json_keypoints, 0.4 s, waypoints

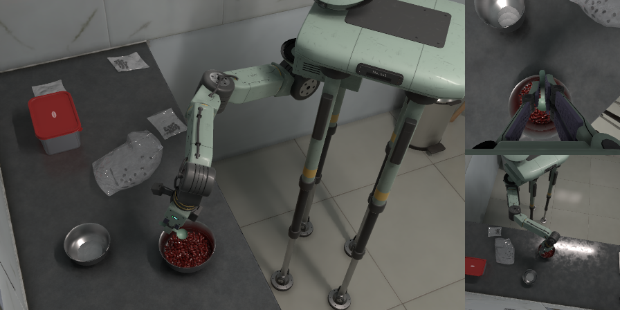R 362 638 108, 32 -1 -95, 0 -100 0, 8. Camera -44 1352 1325, 22 -62 -75, -93 -38 4
{"arm": {"points": [324.1, 638.4, 222.2, 362.1, 652.0, 108.3, 362.0, 623.6, 108.5]}}

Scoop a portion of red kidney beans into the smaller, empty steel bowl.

{"arm": {"points": [321.6, 638.4, 222.0, 359.3, 650.8, 108.0, 359.2, 624.7, 108.1]}}
